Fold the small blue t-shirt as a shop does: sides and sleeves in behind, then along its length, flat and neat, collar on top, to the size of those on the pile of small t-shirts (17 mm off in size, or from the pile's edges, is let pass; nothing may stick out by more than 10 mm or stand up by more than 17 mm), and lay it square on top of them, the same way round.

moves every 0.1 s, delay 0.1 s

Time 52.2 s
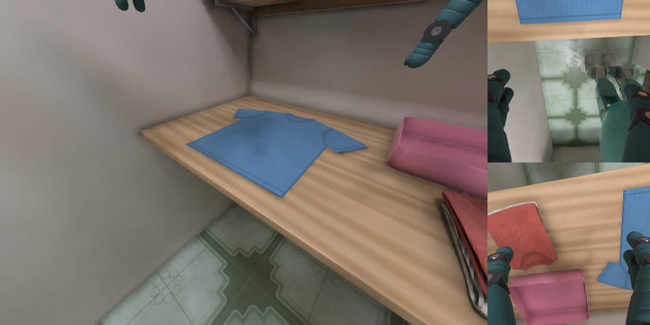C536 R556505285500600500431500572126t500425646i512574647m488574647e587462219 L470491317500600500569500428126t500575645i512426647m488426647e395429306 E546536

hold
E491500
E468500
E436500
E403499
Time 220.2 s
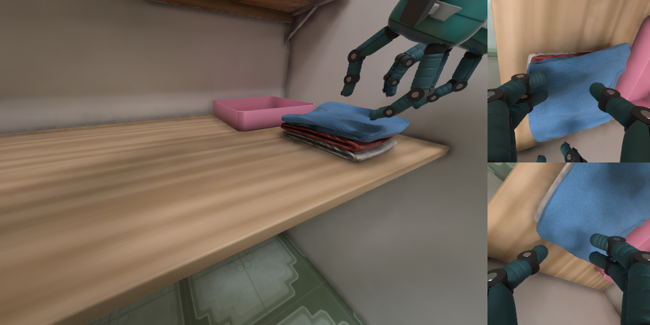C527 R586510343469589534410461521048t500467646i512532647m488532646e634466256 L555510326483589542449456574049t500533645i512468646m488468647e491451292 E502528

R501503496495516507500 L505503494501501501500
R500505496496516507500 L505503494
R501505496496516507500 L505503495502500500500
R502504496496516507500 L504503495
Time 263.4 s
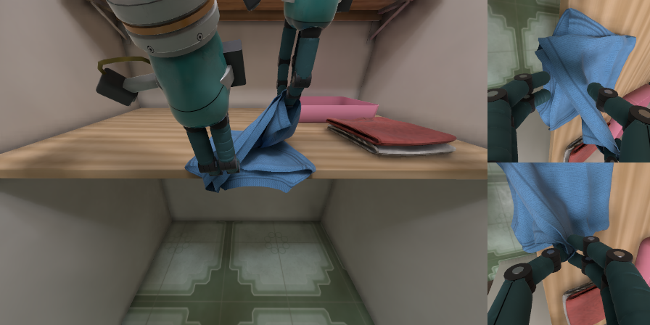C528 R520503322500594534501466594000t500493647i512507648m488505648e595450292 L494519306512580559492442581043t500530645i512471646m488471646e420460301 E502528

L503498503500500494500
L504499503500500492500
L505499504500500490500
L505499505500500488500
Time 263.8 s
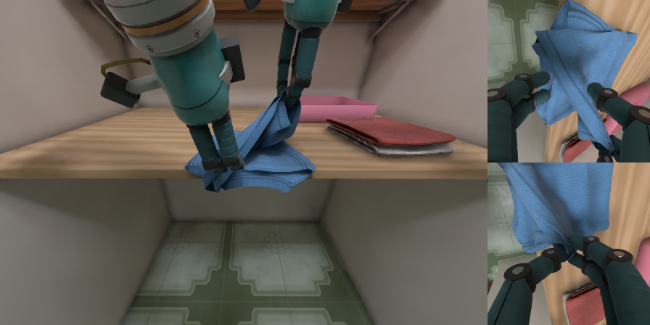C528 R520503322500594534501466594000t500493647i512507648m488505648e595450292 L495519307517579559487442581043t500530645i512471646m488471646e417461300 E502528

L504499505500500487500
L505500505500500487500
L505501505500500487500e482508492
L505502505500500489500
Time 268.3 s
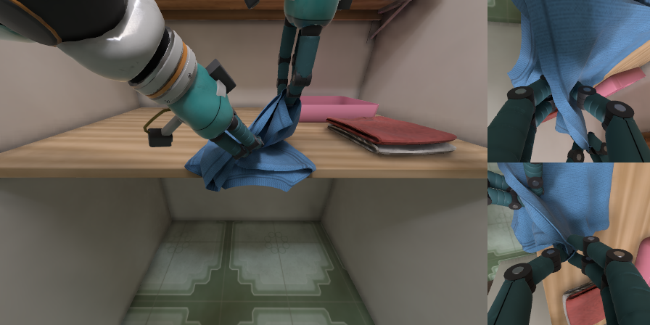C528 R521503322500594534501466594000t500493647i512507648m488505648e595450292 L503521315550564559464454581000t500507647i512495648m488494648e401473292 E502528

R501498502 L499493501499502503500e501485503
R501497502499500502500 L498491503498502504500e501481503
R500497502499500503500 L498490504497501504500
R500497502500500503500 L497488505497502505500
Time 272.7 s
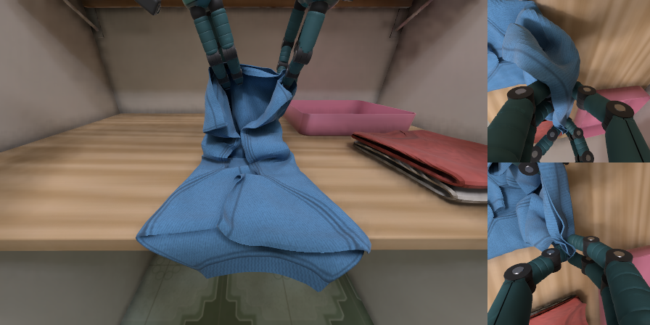C528 R516500329481594528506473596000t500493647i512507648m488505648e597454289 L491500328528592527492474596000t500507647i512495648m488494648e402444294 E502528

hold
hold
hold
hold
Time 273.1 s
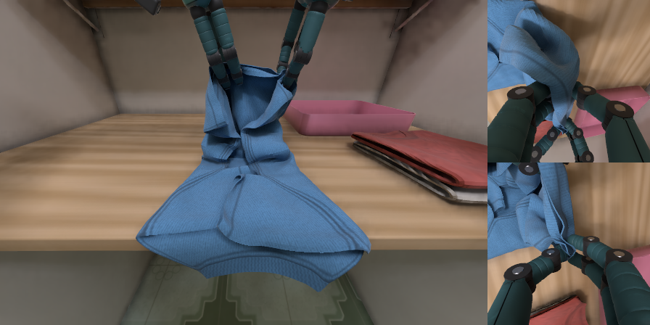C528 R516500329481594528506473596000t500493647i512507648m488505648e597454289 L491500328528592527492474596000t500507647i512495648m488494648e402444294 E502528

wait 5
R500501504501500500500 L500501504
R500502509 L500502509501500500500
R500503512501500500500 L500503513502499500500
R501504514502500500500 L501504514502499500500
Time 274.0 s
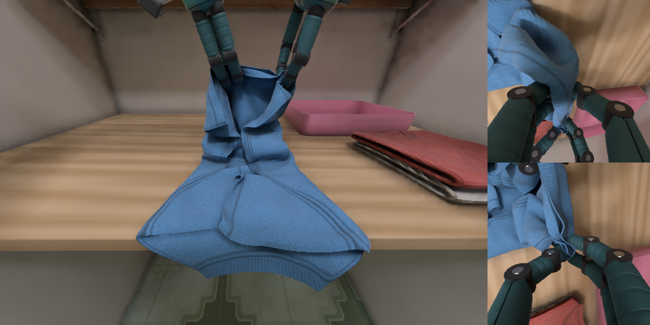C528 R516501331481594529506472596000t500493647i512507648m488505648e597455289 L491501331528592528492473596000t500507647i512495648m488494648e402445294 E502528

R501505515503501500500 L501505515502499500500
R500506516503501500500 L501506517503499500500
R499507517503500500500 L500507518503499500500
R499508519503500500500 L499508518503499500500
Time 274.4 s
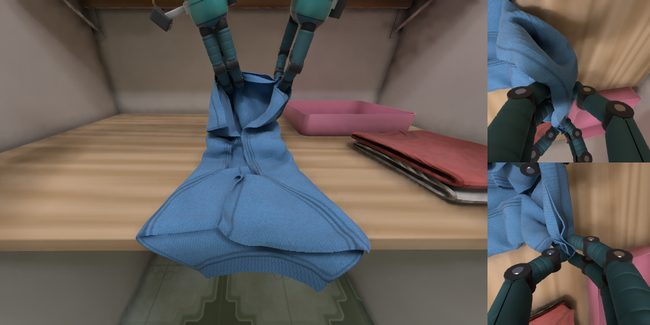C528 R516503339481593533506468594000t500493647i512507648m488505648e595457290 L491504339528590532490469595000t500507647i512495648m488494648e404448296 E502528

R500509519503500500500 L499508518503499500500
R501509517503500500500 L499509518503499500500
R500510518 L499509518
R500511519 L499510518
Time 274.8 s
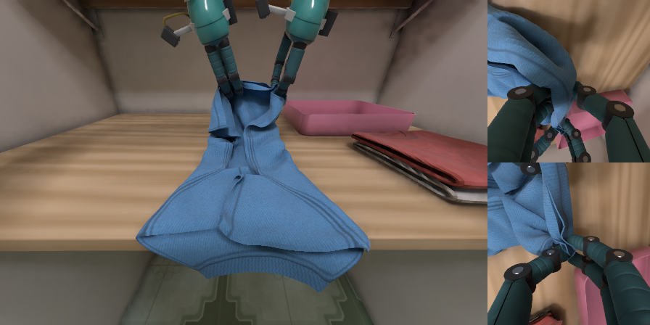C528 R516507346481591536507465593000t500493647i512507648m488505648e594459291 L491507346527589536489466593000t500507647i512495648m488494648e406450297 E502528

R500513519499500500500 L499513517499500500500
R499514518497500500500 L499516516497501500500
R499515517496499500500 L499516516496501501500
R499515516496499500500e488505505 L499516516497501501500e511507505
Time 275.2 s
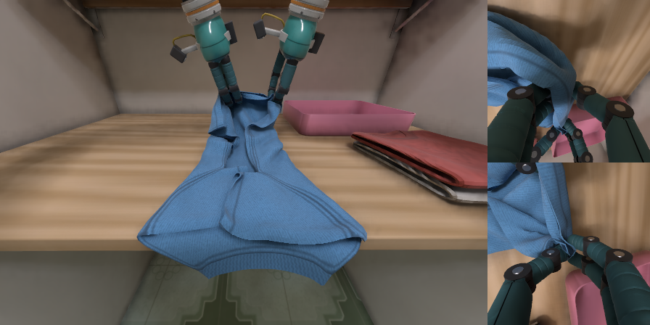C528 R516514355481593532506468595000t500493647i512507648m488505648e588463294 L490514354527591532490469595000t500507647i512495648m488494648e409455299 E502528

R499516516497500500500e487505505 L500517515497501500500e511507505
R498515515497500500500 L501516514497501500500
R499516514496499500500 L499516514496501501500
R500515514496499500500 L498515514496501501500
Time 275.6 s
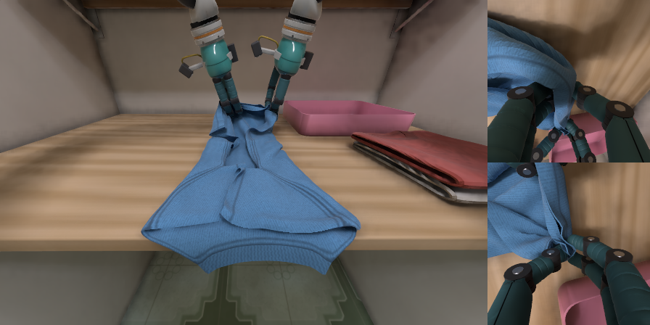C528 R515520361481594527505473596000t500493647i512507648m488505648e583465296 L490520359527592528492474596000t500507647i512495648m488494648e413458301 E502528

R500514513496499500500 L499514513496501500500
R499513512496499500500 L500512511496501500500
R499513510496499500500 L500511509496501501500
R500512509497499500500 L500511508496501501500
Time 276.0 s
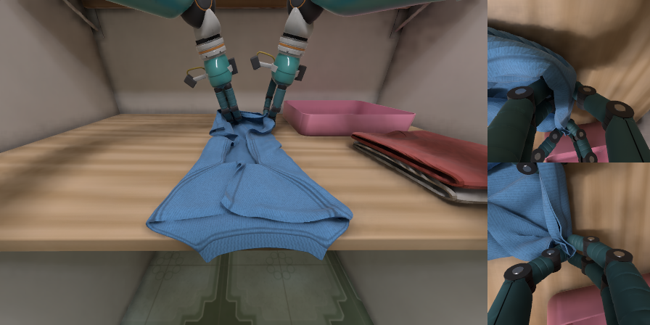C528 R515526366481596520504480598000t500493647i512507648m488505648e576469298 L490526365527594521493480598000t500507646i512495648m488494648e419462302 E502528

R500510509497500500500 L500510508497501501500
R500508508497500500500 L500509507498501501500
R500504505 L500505504
hold
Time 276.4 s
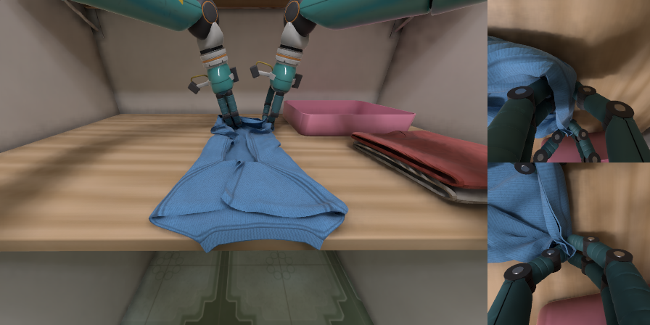C528 R515530370480597516503485599000t500493647i512507648m488505648e570471299 L490531368526595516495485599000t500507646i512495648m488494648e424465304 E502528

L501500500500500500500
hold
L500500500
hold
hold
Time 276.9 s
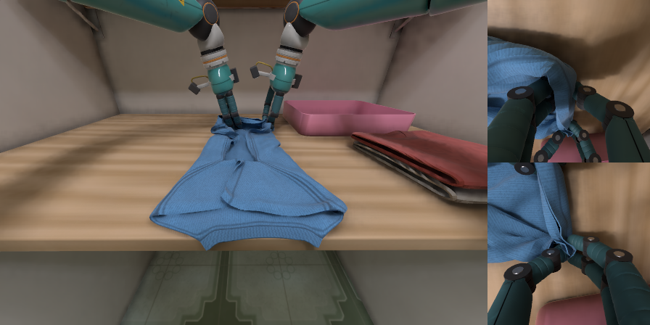C528 R515530370480597516503484599000t500493647i512507648m488505648e569471299 L490531368526595516495485599000t500507646i512495648m488494648e425466304 E502528

R500501499
hold
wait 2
R500499501t500509495i500493496m500493496 L500499502t500490495i500508496m500508496
R500499503501500500500t500497498i500504498m500504498 L501499503501500500500t500502498i500496499m500496499
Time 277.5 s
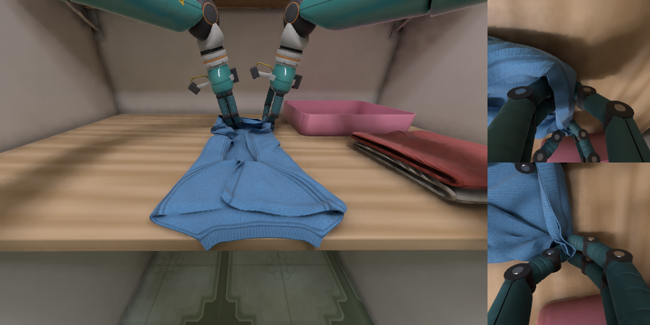C528 R515530370480597516503484599000t500493647i512507648m488505648e569471299 L490531368526595516495485599000t500507646i512495648m488494648e425466304 E502528

R500499504502500500500t500484499i500516499m500517499 L501498504t500515499i500483499m500484499
R500499505503501500500t500480500i500519500m500519500 L500498504502499500500t500520499i500482499m500481499
R500498506503501500500t500482500i500517500m500519500 L499497505t500519500i500481500m500482500
R500497506503500500500t500491500i500509500m500510500 L498498506502499500500t500510500i500489500
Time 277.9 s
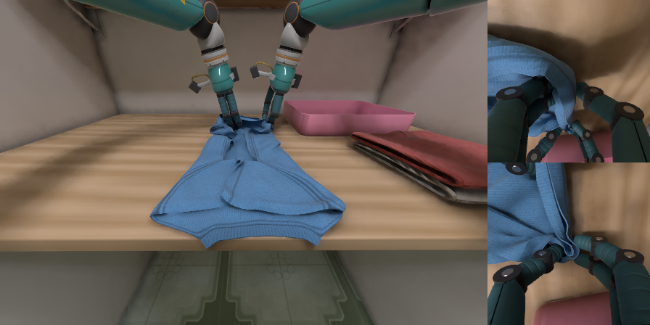C528 R515530371481596519504482598019t500481646i512517646m488516647e569471299 L490530369526595518495483598017t500518645i512484647m488484646e426465304 E502528

R500497507504500500500 L498498507503499500500m500495500
R500498507505501500500 L497498507505499501500
R500498508506501499500 L497497508506499501500
R499498508506501499500 L496497510506499501500
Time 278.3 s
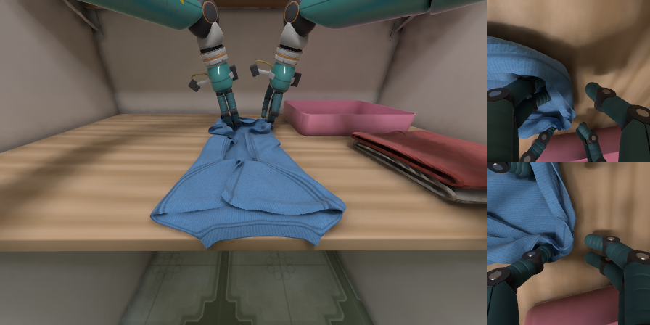C528 R515529375481595525504475597037t500472646i512526646m488526647e570471299 L489529373524594524493477597038t500528645i512473647m488473646e425465304 E502528

R499496508506501500500 L495497511506498502500
R500496508507502500500 L494497511506498502500
R500496508508502499500 L493496510507498502500
R500496508508501499500 L493495510508498502500
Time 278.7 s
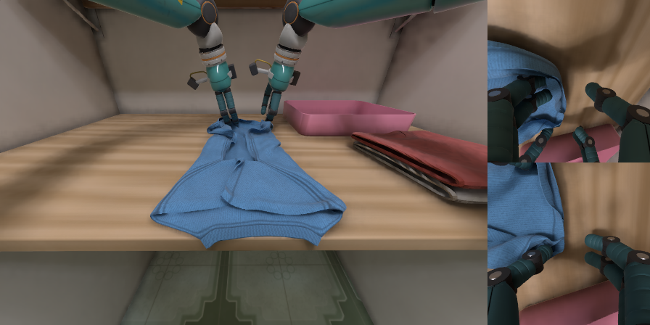C528 R515527379483592535506465594037t500472646i512526646m488526647e571471299 L486527378521592533491468594038t500528645i512473647m488473646e424463303 E502528

R500494507508501499500e505494500 L493493509509498502500
R500493506508502499500 L493493508509499502500
R499492503507501499500 L494492505507499502500
R500493500505500499500 L496492502505499502500
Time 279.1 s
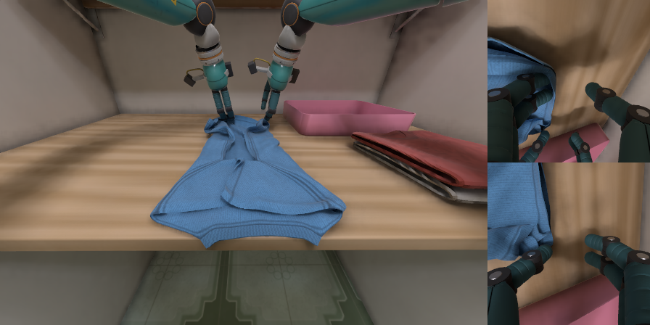C528 R515524382485587546508454589037t500472646i512526646m488526647e573469299 L483524382518587545491456589038t500528645i512473647m488473646e421461303 E502528

R501491497502500499500 L499491498
R501490494500500499500 L500490494500500502500
R500490492499500499500 L499488491499500502500
R500490489498500499500 L498489489498500502500
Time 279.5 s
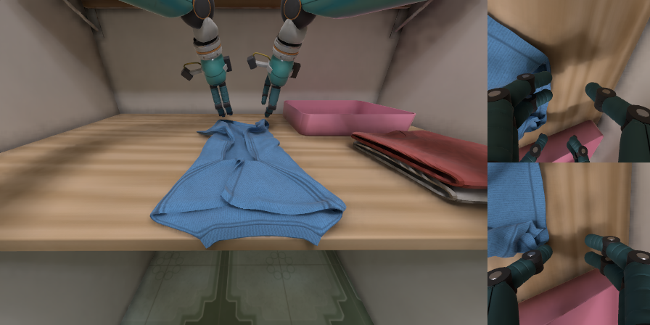C528 R515521380486586549507452587037t500472646i512526646m488526647e575467298 L483520381515587548491453588038t500528645i512473647m488473646e420459303 E502528

R500490488498500499500 L499491488
R499491487498500499500 L500491488499500501500
R499492486498500499500 L500492488499500501500
R500492488499500499500 L500493489499500501500
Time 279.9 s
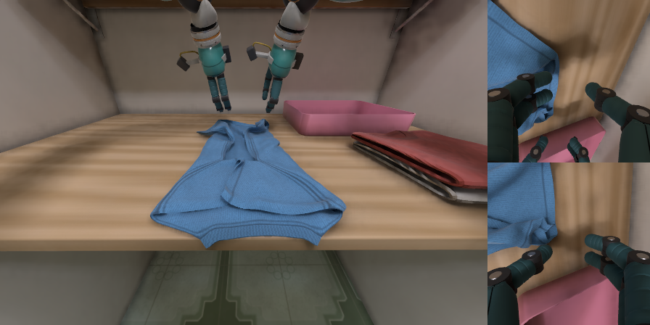C528 R515517375487588547506454588037t500472646i512526646m488526647e578464298 L482516376514588546492454589038t500528645i512473647m488473646e417455302 E502528

R500496493 L499496493499500501500
R500499497
L500500500
hold
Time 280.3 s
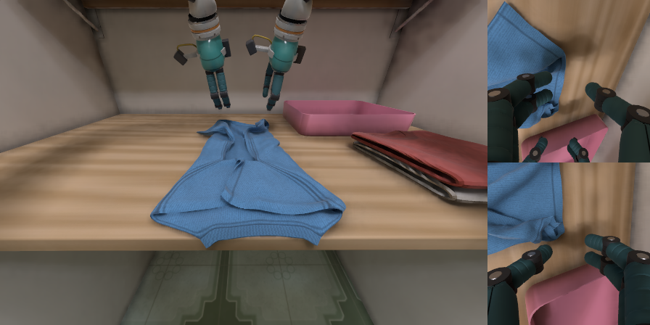C528 R515515372488588546506454589037t500472646i512526646m488526647e579463297 L482514373513588545493455589038t500528645i512473647m488473646e416454301 E502528

R500500500499499499500t500499500i500502500m500502500 L500500499500501501500t500497500i500503500m500503500
R499501498499494497500 L497502497499506503500t500497499i500503499m500502499
R499502496499488494500 L493504495499512506500t500497500i500503500m500503500
R499502495500486493500 L490505494498515507500t500497500i500503500
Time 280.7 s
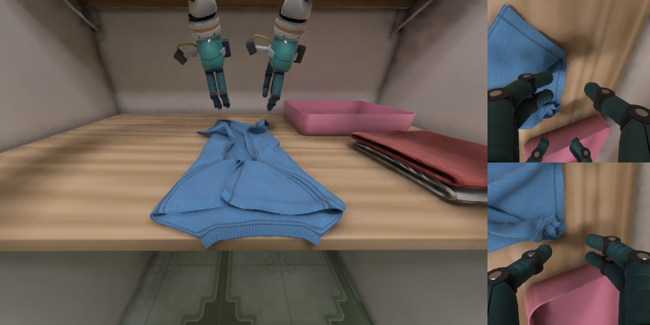C528 R515515371488589545502455589039t500472646i512527646m488527647e579463297 L481514372512589544497456590035t500526645i512475647m488475646e416453301 E502528

R498502494500486493500 L490505495498515508500t500499500i500501500
R499502494499486492500e499494500 L491505495498515508500
R499502495499485492500 L493505495498515508500t500501500e498497499
R499502496499485493500 L493504495498515507500e498496499
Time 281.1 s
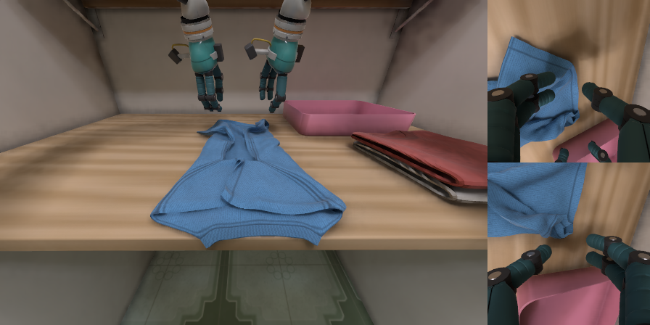C528 R514516369489590542477457587040t500471646i512528646m488528647e579462297 L477517370511591539522459588031t500524645i512477646m488476646e413454300 E502528

R498503495499486493500 L493504496498515507500
R498503496499486493500 L492505496498515508500
R499503496499486493500 L492505497498515508500
R499502496499485493500 L493505497497515506500
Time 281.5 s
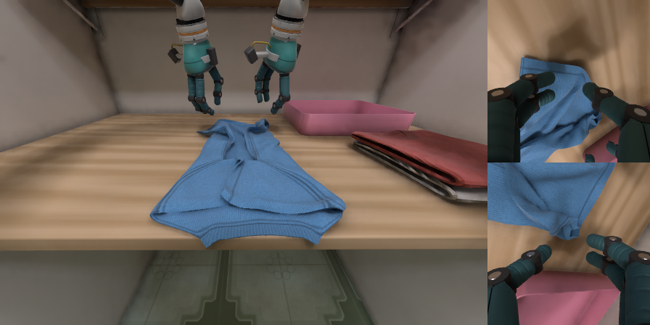C528 R514517367490592538454462580040t500471646i512528646m488528647e578460298 L474518368509594534546466582031t500525645i512477646m488476646e412452300 E502528

R498502496498485493500 L494506496496515505500
R498502497498485494500 L495506496496515505500
R498502498498485495500 L495506497496515505500
R499503498498486494500 L495506497496515505500
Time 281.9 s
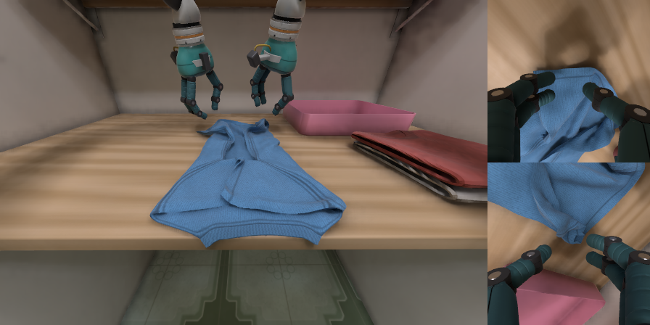C528 R513518365491594533431470566040t500471646i512528646m488528647e576460298 L471521366508596526569476568031t500525645i512477646m488476646e412454300 E502528

R499503497498485494500 L495506497496515505500
R499503497498485494500 L495507498496515505500
R499503499498485494500 L495507499496515505500
R498504499498485494500e493497501 L495507499496515505500
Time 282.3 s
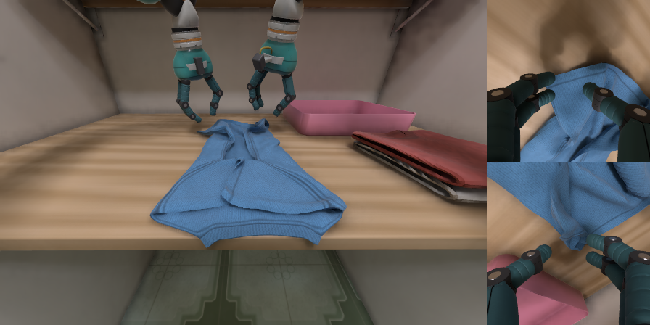C528 R513519364493596529416479550040t500471646i512528646m488528647e573461299 L469524365506598519584485552031t500525645i512477646m488476646e414456301 E502528

R497503498498487495500 L496506499496514504500
R498501499499492497500 L498503499498508503500
R499501499499497499500 L499501500499503501500
hold
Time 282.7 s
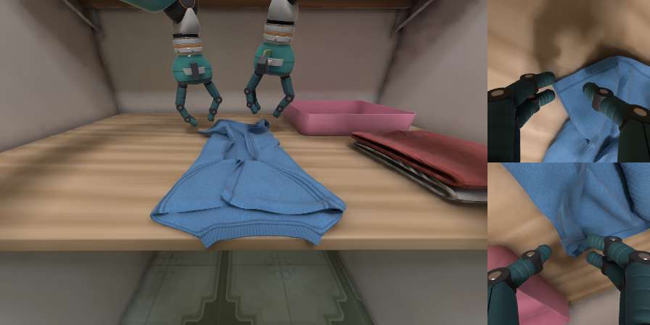C528 R512520363494596526408485536040t500471646i512528646m488528647e572460299 L467526364504599514592491538031t500525645i512477646m488476646e416457301 E502528

hold
R500503501 L499501498499499500500
R501505501499500500500 L498503497498499500500
R500508501498500500500 L497505497496500500500
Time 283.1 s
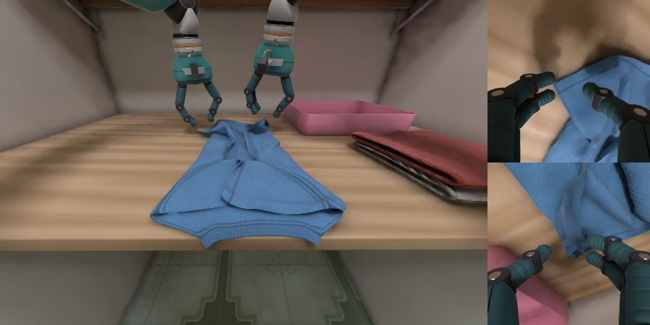C528 R512521363494597525408485536040t500471646i512528646m488528647e571460299 L467526364504599513592492538031t500525645i512477646m488476646e416457301 E502528

R499509502498500500500 L497506497495500500500
R499509502498500500500 L498508498495500500500
R498508501498500500500 L499509499496500500500
R499508501498500500500 L500508499497501501500
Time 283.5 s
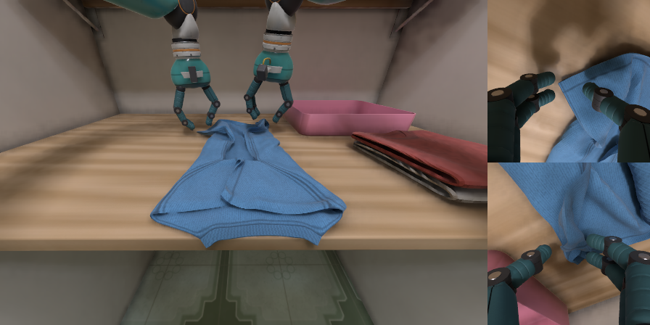C528 R512525364494597522408486536040t500471646i512528646m488528647e569463300 L466530362503600505592495539031t500525645i512477646m488476646e418460302 E502528

R500508501498500500500 L499508500498500501500
R500508501498500500500 L500508500498500501500
R500507500 L500506500498500501500
L500503500
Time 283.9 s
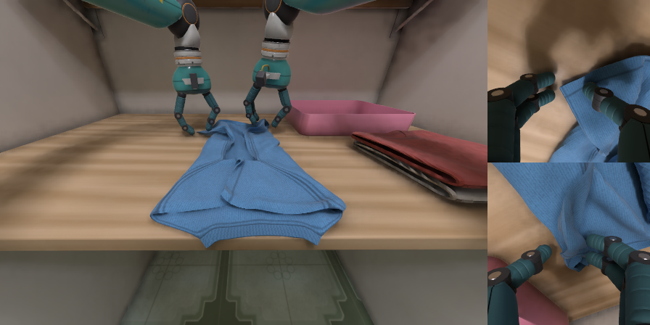C528 R511528364494598519408487537040t500471646i512528646m488528647e567465300 L466533362502600502592497538031t500525645i512477646m488476646e419461303 E502528

hold
hold
Rt500505500i500496500m500496500 L501502500t500497500i500504500m500504500
Rt500506500i500495500m500495500 L503502501t500496500
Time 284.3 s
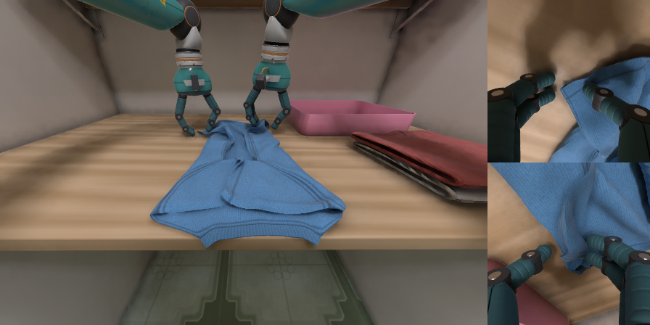C528 R512529364494598519408487537040t500471646i512528646m488528647e567465300 L466533362502600501592498538031t500525645i512477646m488477646e420462303 E502528

Rm500495500 L504502501t500496500i500504500m500504500
Rt500506500i500495500m500495500 L504503501t500496500i500504500m500504500
Rt500506500i500495500m500495500 L503502501t500496500i500504500m500504500
Rt500506500i500495500m500495500 Li500504500m500504500
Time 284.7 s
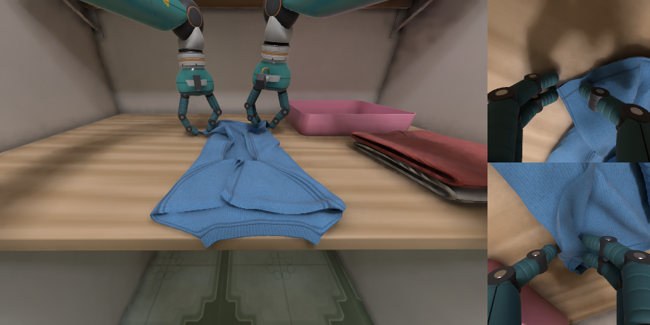C528 R512529364494598519408487537027t500479646i512522646m488522647e567465300 L467533363502600501592498539022t500520645i512481646m488481646e421462303 E502528

Rt500506500i500495500m500495500 Lt500497500i500504500m500504500
Rt500506500i500495500m500495500 Lt500497500i500504500m500504500
Rt500506500i500495500m500495500 Li500504500m500504500
Rt500506500i500495500m500495500 Lt500497501i500504500m500504500
